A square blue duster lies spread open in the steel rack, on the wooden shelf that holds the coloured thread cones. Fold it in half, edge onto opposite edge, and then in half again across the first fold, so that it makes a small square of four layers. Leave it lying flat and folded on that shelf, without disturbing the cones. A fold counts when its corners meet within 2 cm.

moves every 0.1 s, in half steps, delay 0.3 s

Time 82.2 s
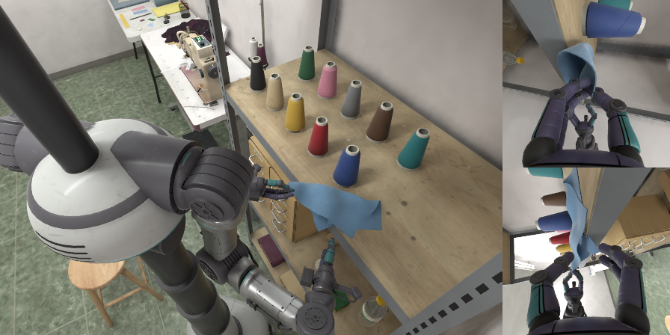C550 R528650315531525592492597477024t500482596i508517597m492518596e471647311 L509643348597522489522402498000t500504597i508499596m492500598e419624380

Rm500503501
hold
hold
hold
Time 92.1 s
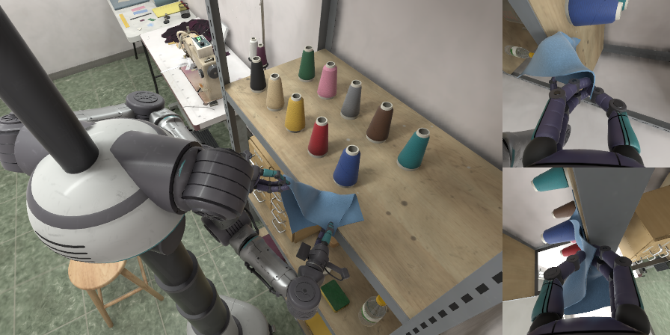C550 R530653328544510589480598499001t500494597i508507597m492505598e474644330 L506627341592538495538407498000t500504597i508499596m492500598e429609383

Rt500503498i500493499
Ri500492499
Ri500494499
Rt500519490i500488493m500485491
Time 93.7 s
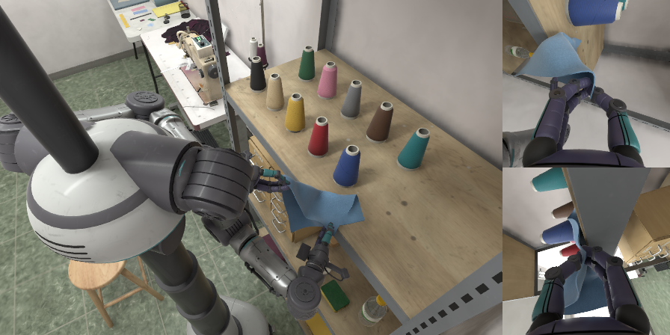C550 R530654328544510589480598499000t500495597i508499595m492500598e473644330 L506627341592538495538407498000t500504597i508499596m492500598e429609383

hold
hold
hold
hold
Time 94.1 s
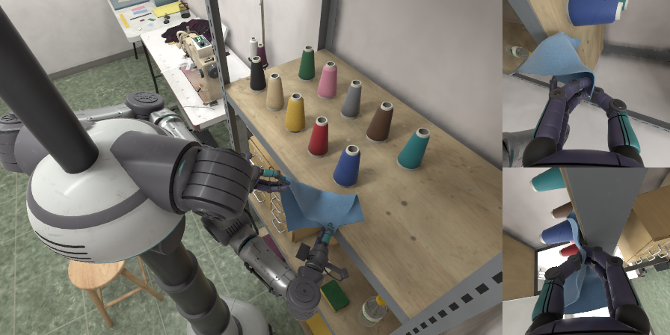C550 R530654328544510589480598499000t500495597i508499595m492500598e473644330 L506627341592538495538407498000t500504597i508499596m492500598e429609383

R506478494496500500500e500504490 L502492496496500498500
R514458490492498500500e501506478 L506484494492500496500
R516448489490496500500e503508468 L508480494490500494500
R516448489490498500500e507508464 L508480494490500494500
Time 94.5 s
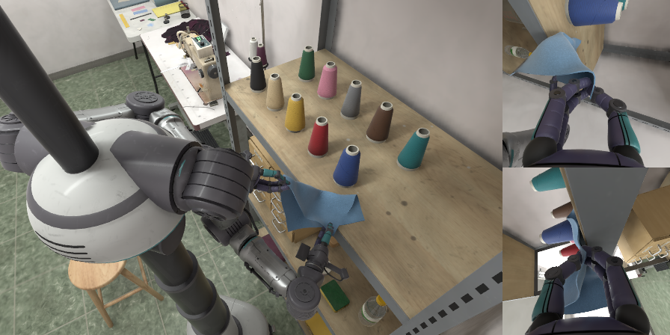C550 R530653328544511589480598498000t500495597i508499595m492500598e473644330 L506627341593538495538407498000t500504597i508499596m492500598e429609383

R516450489490498500500e511510460 L508480494488500494500i500525480
R518450489490496500500e516510453 L508478494488500494500
R522444487490496498500e522508441 L510476492488500494500
R527440483490496498500e529504427 L512474490486502494500
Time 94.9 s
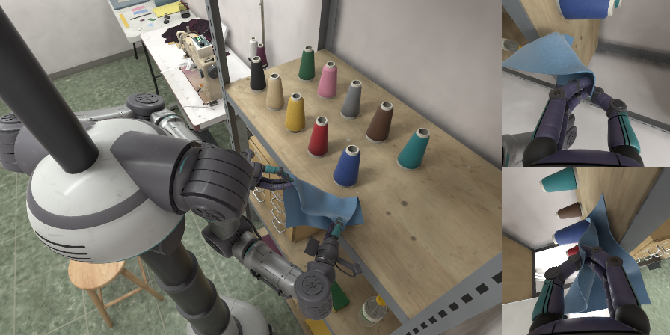C550 R534642325542518589480597490000t500495597i508499595m492500598e475647322 L508622339594532492533406506000t500504597i508499596m492500598e429610382

R529438481490496500500e535498417 L512474490486502492500
R529438481490496500500e541490413 L512472490484500491500
R529438481490496500500e543480411 L512472490484500491500
R529438481488496500500e551474420 L512472490486500492500
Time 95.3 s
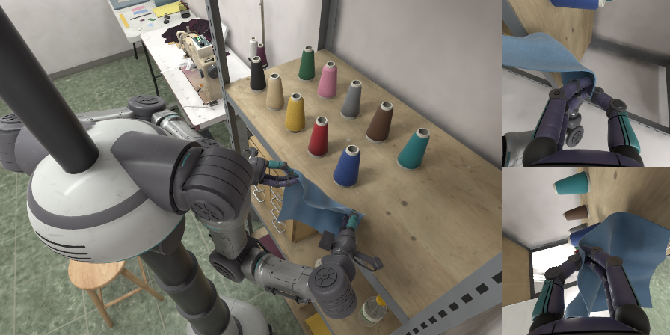C550 R539631323540523589481597483000t500495597i508499595m492500598e479648312 L510618338595528489529405514000t500504597i508499596m492500598e430610382

R529438481488496500500 L512472492486500492500
R529438481490496500500e560462440 L512472492484500491500
R531438481490498500500e554452436 L512472492484500489500
R529442483490498500500e550450448 L510474492486500492500
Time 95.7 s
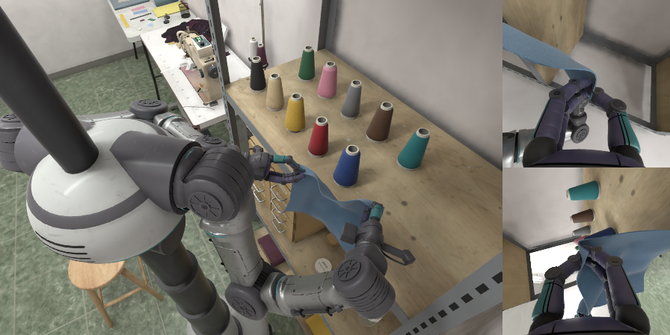C550 R545618318537531587482595474000t500495597i508499595m492500598e489644294 L513612336597520487523406524000t500504597i508499596m492500598e431611380

R516462489494498500500 L506482494
L502492498496502498500
hold
hold
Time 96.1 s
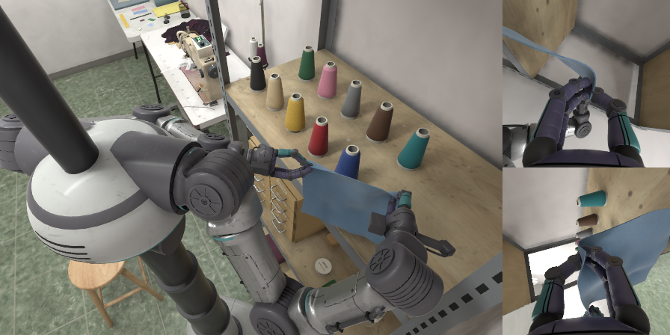C550 R551606315535537586483593467000t500495596i508499595m492500598e501635281 L516606334598513485518407533000t500504597i508499596m492500598e433613377

hold
R500500500
hold
hold
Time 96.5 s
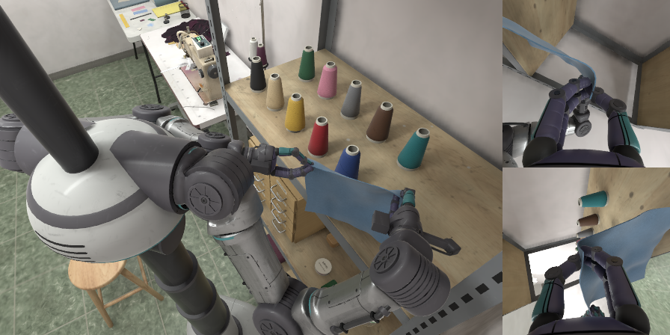C550 R551605315535537586483593467000t500495596i508499595m492500598e502633280 L516605334598512484517408534000t500504597i508499596m492500598e433613377

L498500500
hold
hold
hold
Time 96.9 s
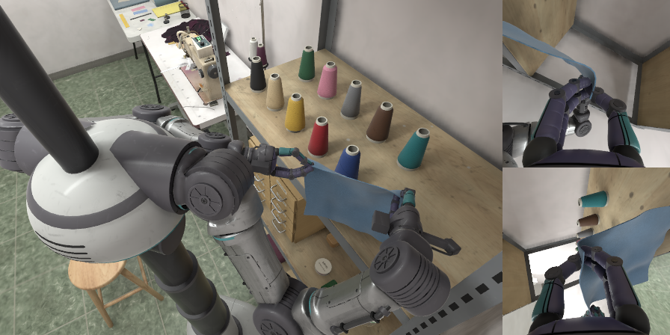C550 R551605315535537586483593467000t500495596i508499595m492500598e502633280 L516606334598512484517408534000t500504597i508499596m492500598e433613377

hold
hold
hold
hold
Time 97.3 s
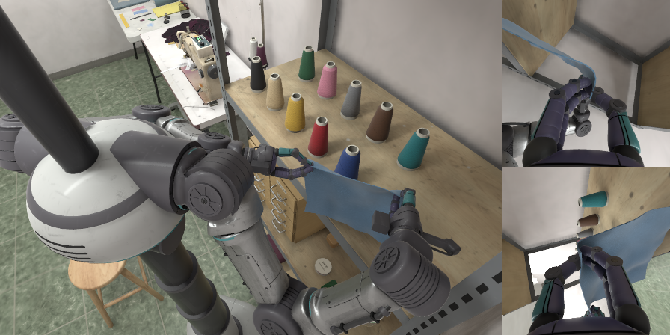C550 R551605315535537586483593467000t500495596i508499595m492500598e502633280 L516606334598513484517408534000t500504597i508499596m492500598e433613377

hold
hold
hold
hold
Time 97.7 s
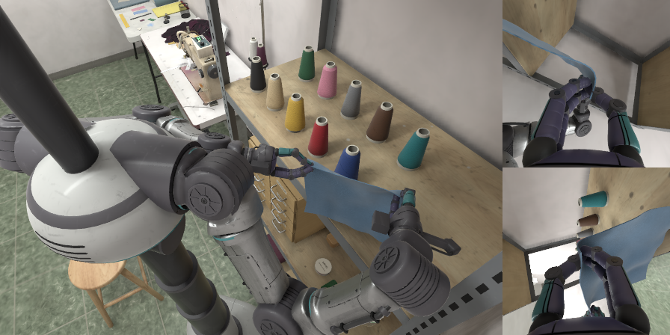C550 R551605315535537586483593467000t500496596i508499595m492500598e502633280 L516606334598513484517408534000t500504597i508499596m492500598e433613377

hold
hold
R504512508 L502508504
R509524516 L506516508
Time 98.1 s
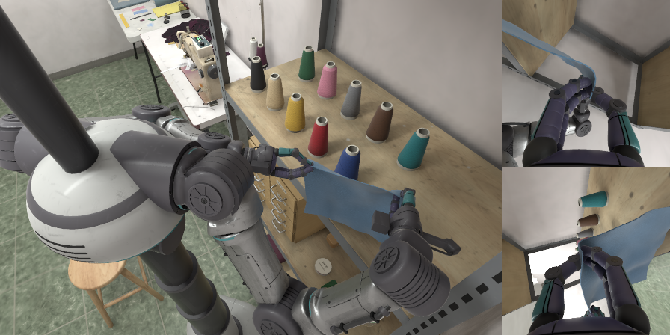C550 R551605315535537586483593467000t500496596i508499595m492500598e502633280 L516606334598513484517408534000t500504597i508499596m492500598e433613377

R513530520 L510522512502500500500
R515530525500500498500 L511524518
R515530529502500496500 L513526526504500498500
R515532533504500498500 L515530533504500496500
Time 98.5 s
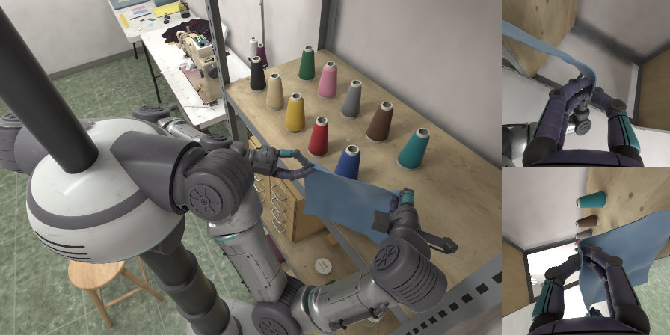C550 R553608317535537586483593467000t500496596i508499595m492500598e501634282 L517608335598513484517408534000t500504597i508499596m492500598e433614377

R517534535504500498500 L517534535504500496500
R517534535504500498500 L517536535504500498500
R517536535504500498500 L517536535504498498500
R517538533504500498500 L515536533504500498500
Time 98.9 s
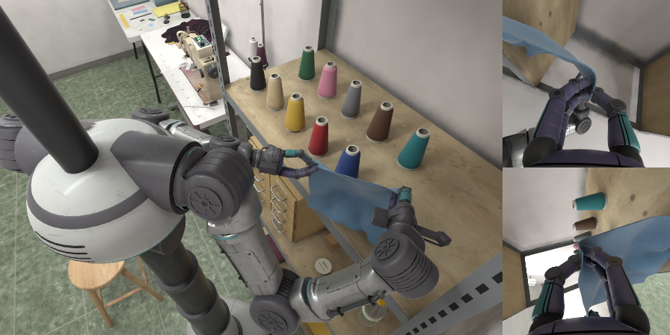C550 R556615323536535587484594469000t500496596i508499595m492500598e500638286 L520614341598512484516406531000t500504597i508499596m492500598e431615377

R515538531504500496500 L515538531504500496500
R513538528504500496500 L513540528504500496500
R511540524504500498500 L511540524506500498500
R509540518504500498500 L509540518506500498500
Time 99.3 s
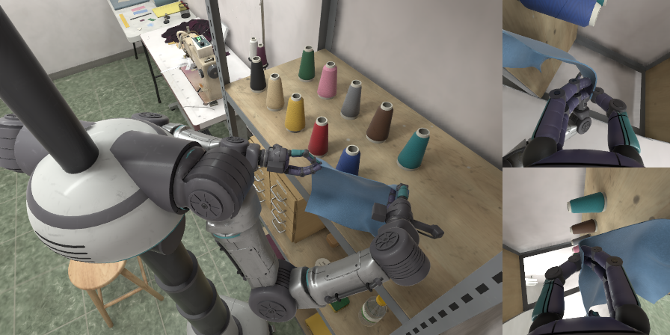C550 R560623331536531588486595472000t500496596i508499595m492500598e498641292 L523622348598511485515405528000t500504597i508499596m492500598e430618376

R506540510504500498500 L506542510
R502536504 L500540502
R500522502 L498524500
hold
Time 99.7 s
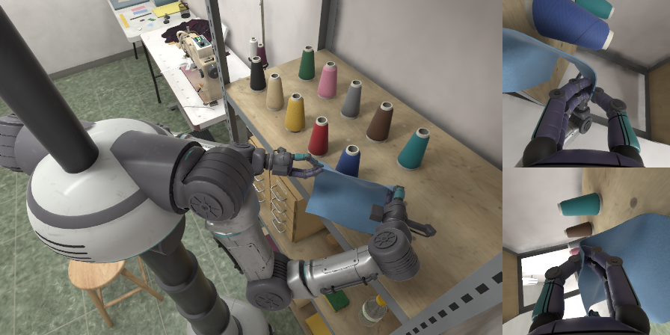C550 R562632335537528589487596475000t500496596i508499595m492500598e496643297 L526631353598509485513404525000t500504597i508499596m492500598e430622373

L500500500
hold
hold
hold
hold
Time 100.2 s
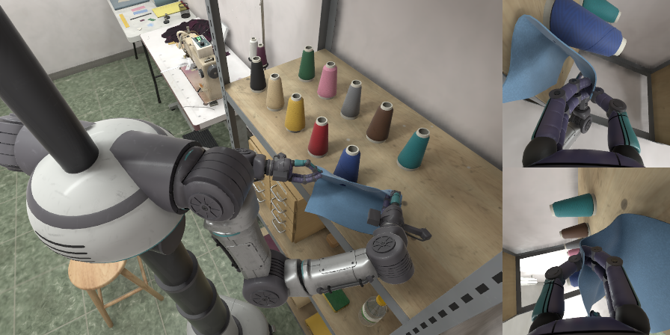C550 R563636336537527589488596475000t500497596i508499595m492500598e495644298 L526635353598509485513404525000t500504597i508499596m492500598e429625370

R500498498e502506498 L500496500e502502506
Re506514496 Le502504512
Re510522494 Le501508518
Re512526494 Le503512518
Re512528494 Le503512518
Re512526496 L498500500e503510516
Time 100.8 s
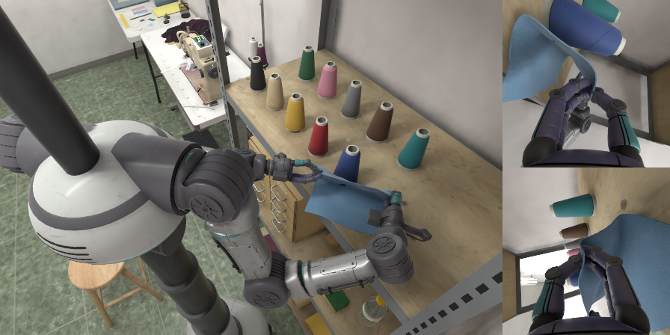C550 R563636336537528589488596475000t500497596i508499595m492500598e495645298 L526635353598509485513404525000t500504597i508499596m492500598e429626371

R498500500e510520496 Le502510512
Re506514498
R500500500
L500500500
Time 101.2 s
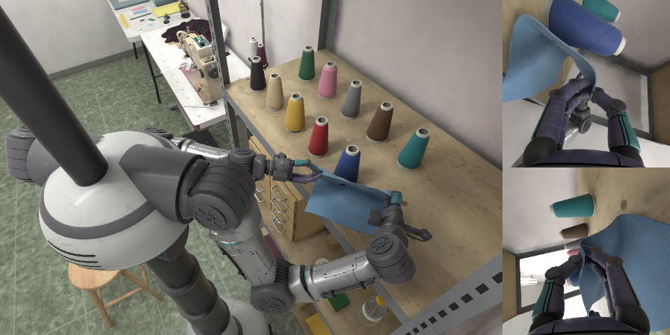C550 R563636335537528589488596475000t500497596i508499595m492500598e498651297 L526635353598509485513404525000t500504597i508499596m492500598e430628374

hold
hold
hold
R496508492496500502500 L496510492496500502500
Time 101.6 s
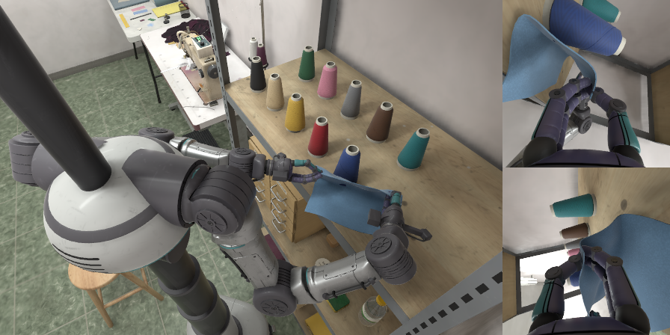C550 R563636336537527589488596475000t500497596i508499595m492500598e499652296 L526635353598509485513404525000t500504597i508499596m492500598e430629375

R495518484494500504500 L495520482494500502500
R495522480492500504500 L493524478492500504500
R495522480492500504500 L493524480492500504500
R495522484492500504500 L493524482494500504500
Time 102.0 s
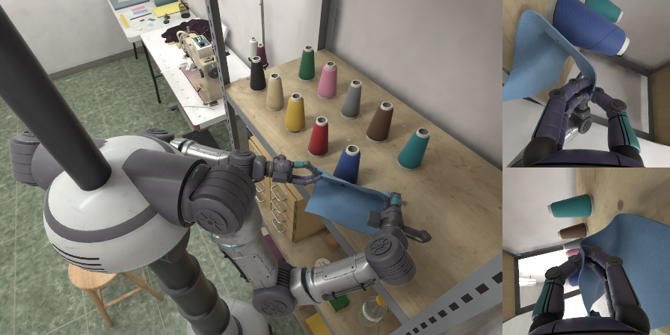C550 R562637335537529588487596474000t500496596i508499595m492500598e499652296 L525636352598510485514405527000t500504597i508499596m492500598e430629375

R492520486 L493524484494500502500
R492520488496500502500m500472476 L492522486496500502500
R492518488496500502500 L492522488496500502500
R494518488496500502500 L492522488496500502500
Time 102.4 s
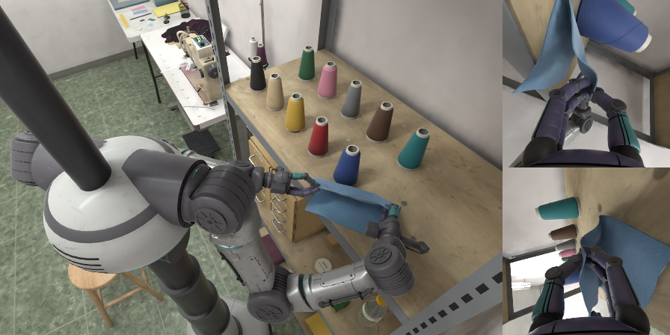C550 R561642330536535587484594468000t500496596i508499595m492500598e496652293 L524642347598511485516407532000t500504597i508499596m492500598e429635371

R494518488496500502500 L494520488496500502500
R496512492496500502500 L496512492
hold
hold
